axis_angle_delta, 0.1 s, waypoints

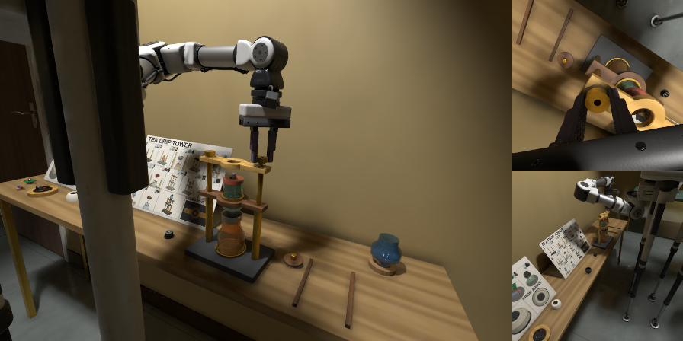R 472 -227 305, 0 0 -100, -58 82 0, 29. Base. Camera -72 -369 432, 92 26 -28, 29 -96 6

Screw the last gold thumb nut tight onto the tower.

position: 0.0 0.0 -0.1; gripper: 1.6
base: 0.0 0.0 0.0
